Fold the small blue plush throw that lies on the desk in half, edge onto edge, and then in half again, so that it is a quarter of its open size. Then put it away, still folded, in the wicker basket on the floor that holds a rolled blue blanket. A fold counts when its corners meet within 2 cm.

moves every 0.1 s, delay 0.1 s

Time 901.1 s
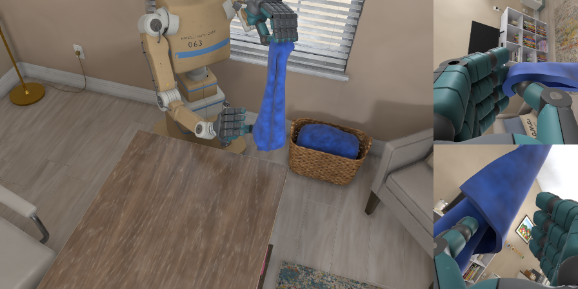C547 R534783535567442454426443465087t500442680i543554683m514554683r486554683l457554683e444834633 L555689539549530418456590507000t500516680i543495683m514495683r486495683l457495683e538730646

R500488503
R500489503
R500488503
R501488503
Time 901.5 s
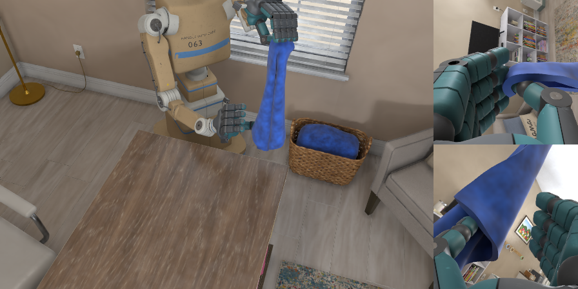C547 R534778535567442453426443465087t500442680i543554683m514554683r486554683l457554683e444834632 L555689539549530418456590507000t500516680i543495683m514495683r486495683l457495683e538730646

R501489503
R501489504
R500488504
R500488505
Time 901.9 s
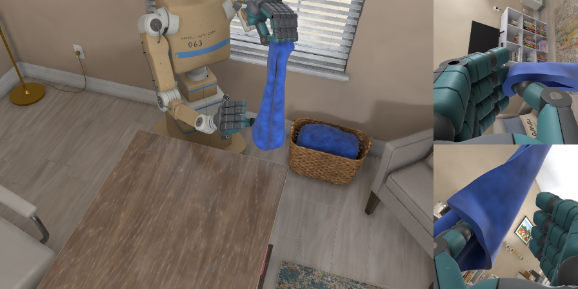C547 R534774536567442453426443465087t500442680i543554683m514554683r486554683l457554683e444833632 L555689539549530418456590507000t500516680i543495683m514495683r486495683l457495683e538730646

R499489505
hold
R500497503
hold
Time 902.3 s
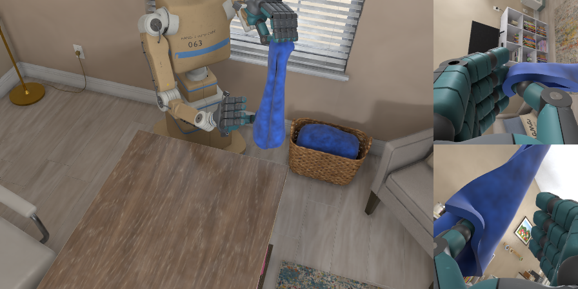C547 R534772536567442453426442465087t500442680i543554683m514554683r486554683l457554683e444833632 L555689539549530418456590507000t500516680i543495683m514495683r486495683l457495683e538730646

hold
hold
hold
hold
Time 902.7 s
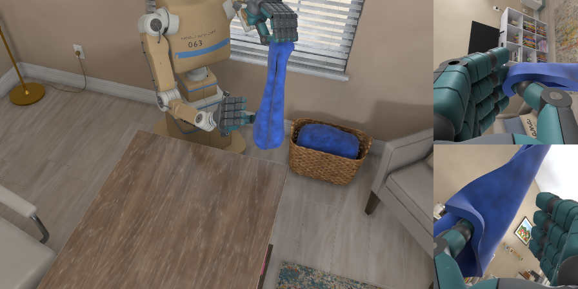C547 R534772537567442453426443465087t500442680i543554683m514554683r486554683l457554683e444833632 L555689539549530418456590507000t500516680i543495683m514495683r486495683l457495683e538730646

hold
hold
hold
hold
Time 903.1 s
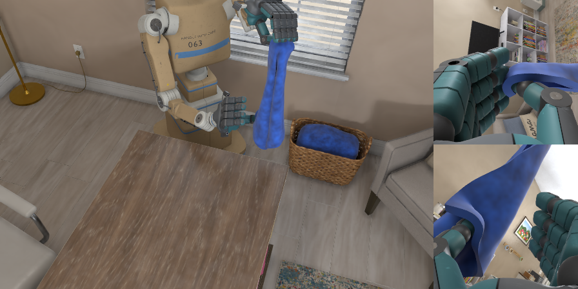C547 R534772537567442453426443465087t500442680i543554683m514554683r486554683l457554683e444833632 L555689539549530418456590507000t500516680i543495683m514495683r486495683l457495683e538730646

hold
hold
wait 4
R501498504t500502500i500499500m500499500r500499500l500499500
R502499506t500507500i500493500m500493500r500493500l500493500
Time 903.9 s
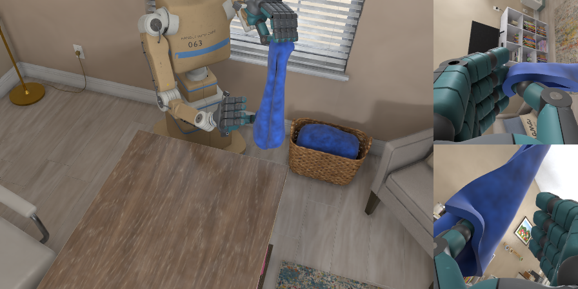C547 R534772537567442453426443465087t500442680i543554683m514554683r486554683l457554683e444834632 L555689539549530418456590507000t500516680i543495683m514495683r486495683l457495683e538730646

R502499507t500512500i500488500m500488500r500488500l500488500
R502499507t500512500i500488500m500488500r500488500l500488500
R502499506t500512500i500488500m500488500r500488500l500488500
R502499506t500512500i500488500m500488500r500488500l500488500
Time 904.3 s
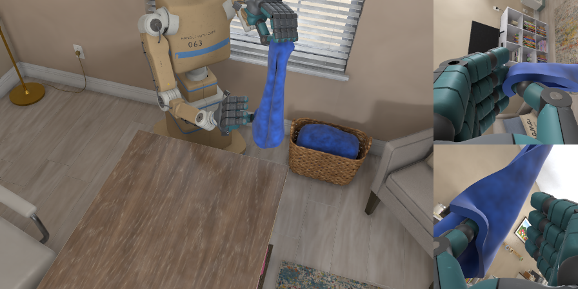C547 R535773539567442453426443465067t500451680i543543684m514543684r486543684l457543684e445835634 L555689540549530418456590507000t500516680i543495683m514495683r486495683l457495683e538730646

R503499506t500512500i500488500m500488500r500488500l500488500
R503499507t500512500i500489500m500489500r500489500l500489500
R502499507t500511500i500495500m500495500r500495500l500495500
R502499507t500505500i500496500m500496500r500496500l500496500
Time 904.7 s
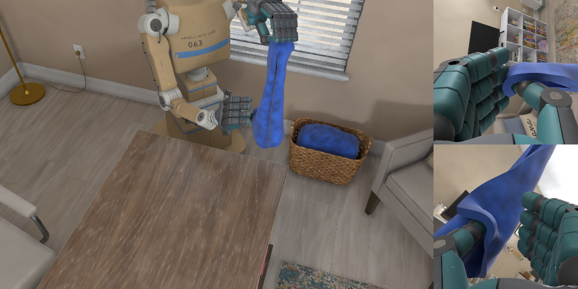C547 R536773541567442453426443465042t500463680i543530684m514530684r486530684l457530684e446835636 L555689539549530418456590507000t500516680i543495683m514495683r486495683l457495683e538730646

R502499506t500505500
R502499506t500503500i500498500m500498500r500498500l500498500
R502500507t500502500
R502500507t500503500i500498500m500498500r500498500l500498500
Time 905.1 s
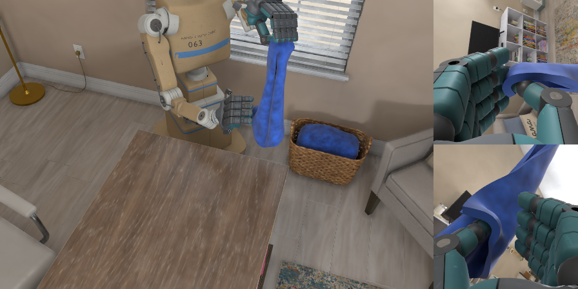C547 R537774542567442453426443466034t500468680i543528683m514528683r486528683l457528683e446836638 L555689539549530418456590507000t500516680i543495683m514495683r486495683l457495683e538730646

R502499506t500501500i500501500m500501500r500501500l500501500
R502498506i500501500m500501500r500501500l500501500
R502499507i500501500m500501500r500501500l500501500
R502499507
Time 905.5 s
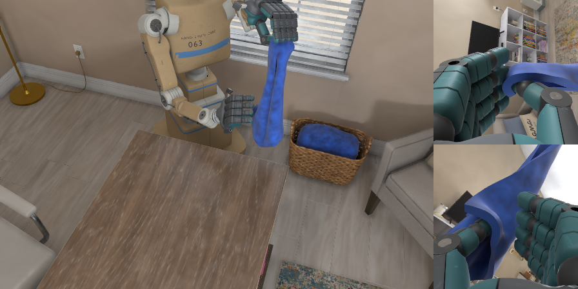C547 R538774544567442453426443465033t500469680i543528684m514528684r486528684l457528684e447837640 L555689539549530418456590507000t500516680i543495683m514495683r486495683l457495683e538730646

R501499506
R501498506
hold
hold
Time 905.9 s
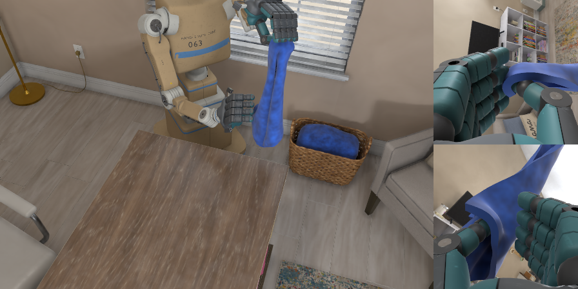C547 R538775546567442453426443465033t500469680i543528684m514528684r486528684l457528684e448837641 L555689539549530418456590507000t500516680i543495683m514495683r486495683l457495683e538730646

hold
hold
hold
hold
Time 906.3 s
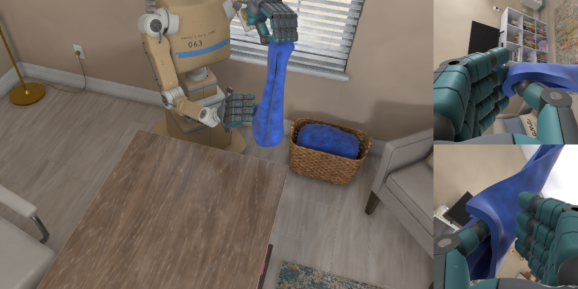C547 R538775546567442453426443465033t500469680i543528684m514528684r486528684l457528684e448837641 L555689539549530418456590507000t500516680i543495683m514495683r486495683l457495683e538730646

hold
R501498503t500502500i500497500m500497500r500497500l500497500
R503499503t500505500i500495500m500495500r500495500l500495500
R503499503i500495500m500495500r500495500l500495500
R503498504t500504500i500495500m500495500r500495500l500495500
R503498504t500504500i500495500m500495500r500495500l500495500
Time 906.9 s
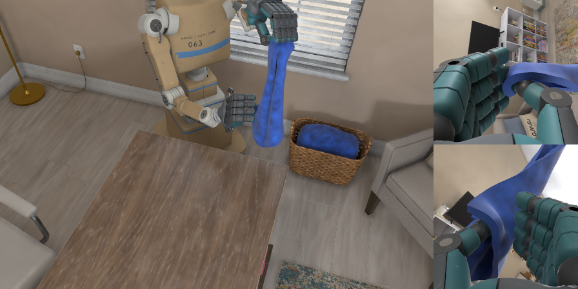C547 R539775546567442453426443465025t500473680i543523683m514523683r486523683l457523683e449837641 L555689539549530418456590507000t500516680i543495683m514495683r486495683l457495683e538730646

R503499504t500504500i500495500m500495500r500495500l500495500
R503499503t500504500i500495500m500495500r500495500l500495500
R503498503t500504500i500495500m500495500r500495500l500495500
R503498504t500504500i500495500m500495500r500495500l500495500
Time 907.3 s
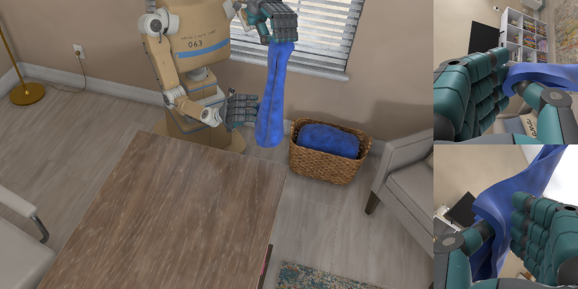C547 R540776547567442453426443465015t500476680i543518683m514518683r486518683l457518683e450837642 L555689539549530418456590507000t500516680i543495683m514495683r486495683l457495683e538730646

R503499504t500504500i500495500m500495500r500495500l500495500
R503499503t500504500i500495500m500495500r500495500l500495500
R504499503t500504500i500495500m500495500r500495500l500495500
R504498504t500504500i500495500m500495500r500495500l500495500
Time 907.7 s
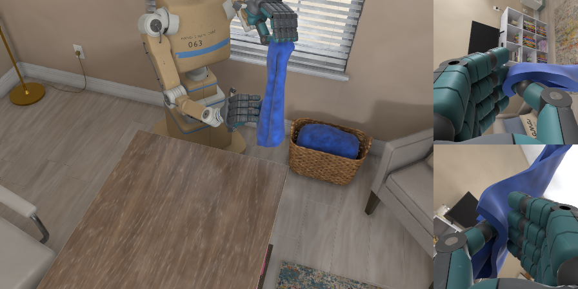C547 R542776547567442453426443466006t500480680i543512683m514512683r486512683l457512683e451837642 L555689540549530418456590507000t500516680i543495683m514495683r486495683l457495683e538730646

R503498504t500504500i500495500m500495500r500495500l500495500
Rt500504500i500495500m500495500r500495500l500495500
Rt500504500i500495500m500495500r500495500l500495500
Rt500502500
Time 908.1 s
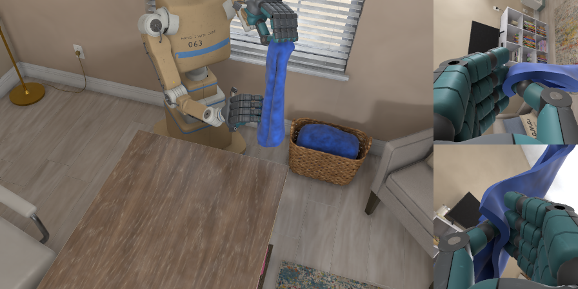C547 R543776548567442453426443465000t500483681i543507684m514507684r486507684l457507684e451837643 L555689540549530418456590507000t500516680i543495683m514495683r486495683l457495683e538730646

Rt500510496i500496498m500495498r500495498l500496498
Rt500520491i500491496m500491496r500491496l500491496
Rt500527487i500488494m500488494r500488494l500488494
hold
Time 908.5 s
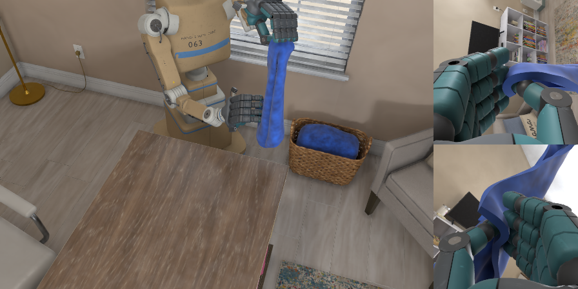C547 R543776548567442453426443465000t500483681i543505684m514506684r486506684l457505684e451837643 L555689539549530418456590507000t500516680i543495683m514495683r486495683l457495683e538730646

hold
hold
hold
hold
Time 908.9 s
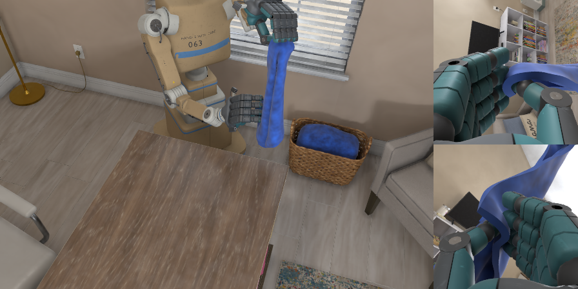C547 R543776548567442453426443465000t500483680i543505684m514505684r486505684l457505684e451837643 L555689539549530418456590507000t500516680i543495683m514495683r486495683l457495683e538730646

hold
hold
hold
hold
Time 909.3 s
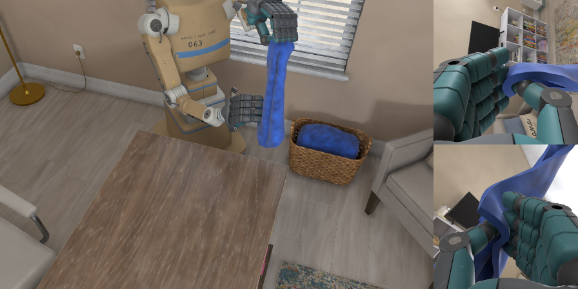C547 R543776548567442453426443465000t500483680i543505684m514505684r486505684l457505684e451837643 L555689539549530418456590507000t500516680i543495683m514495683r486495683l457495683e538730646

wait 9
R494494504500500501500 L501499503500502500500
R488491506500501503500 L502499503501503500500
R485490507499501503500 L503500503501504499500
R484490507499500502500 L502499504500504499500
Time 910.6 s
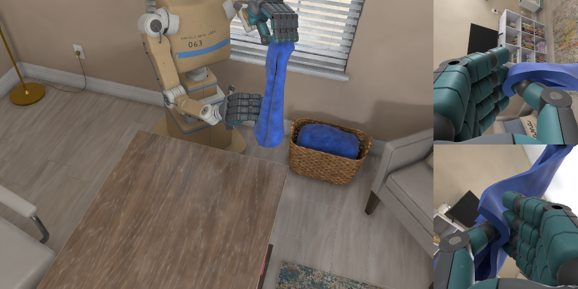C547 R538774549568444453427440466000t500483680i543505684m514505684r486505684l457505684e448839644 L555689540546531417457590510000t500516680i543495683m514495683r486495683l457495683e540731646

R485490507500500502500 L503500503500504499500
R485490507500501503500 L503500503500504499500
R485489507499501503500 L503500503500504499500
R485490507499500502500 L503500503500504500500
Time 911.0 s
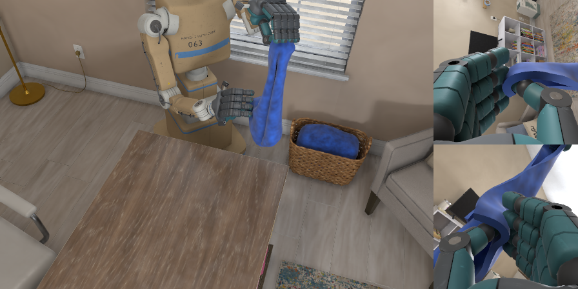C547 R532771551570446453429437467000t500483680i543505684m514505684r486505684l457505684e442840644 L556689540541530414460591512000t500516680i543495683m514495683r486495683l457495683e543734645

R485490507499500502500 L502500502501504500500
R485489507500500502500 L503500503501504499500
R485489507500501502500 L503499503500505499500
R485489507499501502500 L503500503500505499500
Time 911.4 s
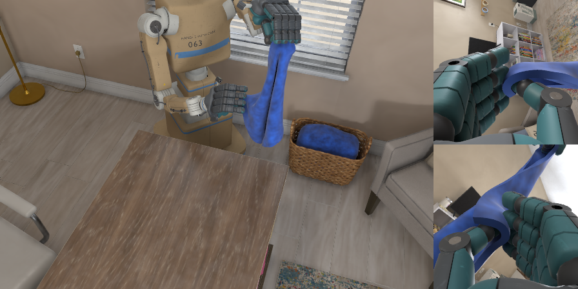C547 R525767553571449452431435468000t500483680i543505684m514505684r486505684l457505684e435841643 L557690540536531412462591516000t500516680i543495683m514495683r486495683l457495683e546736646

R486489507499501503500 L503501503500504499500
R486489507499501503500 L503502503500505499500
R485489507499501502500 L503502503500505499500
R485489506499501502500 L504503503500505499500
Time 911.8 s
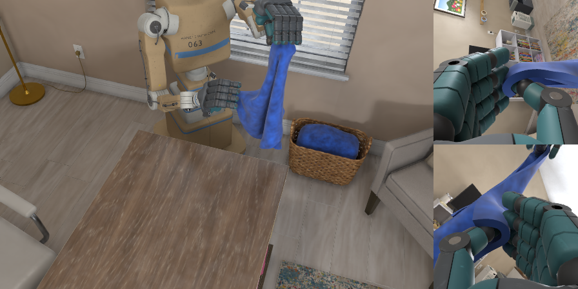C547 R518764556573451452434432469000t500483680i543505684m514505684r486505684l457505684e427841642 L558691540530530410464592519000t500516680i543495683m514495683r486495683l457495683e550739646

R486488506499501503500 L503504503500506499500
R486488507499501503500 L504504503500506499500
R486488507499502503500 L505504502500506499500
R486488506499502503500 L504504502500506498500
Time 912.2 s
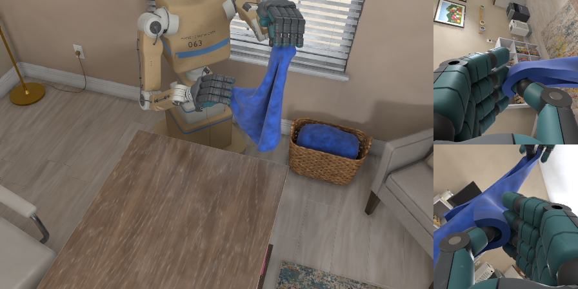C547 R512760558574454452437428471000t500483680i543505684m514505684r486505684l457505684e418839639 L559694540522530407468592522000t500516680i543495683m514495683r486495683l457495683e555742646

R486488506499502502500 L504507503501507498500
R485488506499502502500 L504507503500507499500
R486487506498502503500 L506507503500507499500
R486487506498503503500 L505508503500508498500
